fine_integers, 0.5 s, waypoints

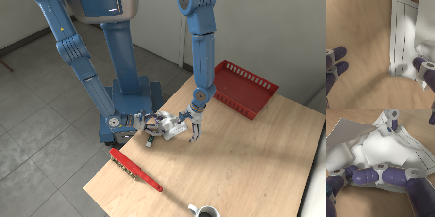R 500 194 17, 0 92 -39, 99 5 12, 31, tips 0 -40 146, 12 -20 112, -12 37 147. L 567 304 47, 11 -25 -96, -92 -40 0, 93, tips 0 55 145, 12 -55 146, -12 -55 146. Camera 997 153 799, -60 6 -80, 13 99 -2
50018,19376,1666,-14162,-16175,-10651,3123,0,-3976,14561,1152,-1994,11166,-1151,3708,14660,56745,30371,4654,24856,-16282,3424,9262,0,5497,14531,1152,-5491,14647,-1152,-5459,14644

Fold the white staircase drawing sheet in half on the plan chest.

49904,19347,1243,-14242,-16156,-10585,3138,0,-3945,14561,1151,-2010,11139,-1151,3762,14693,52169,28818,5392,24850,-16200,3440,9398,0,5637,14509,1152,-5524,14643,-1151,-5493,14700
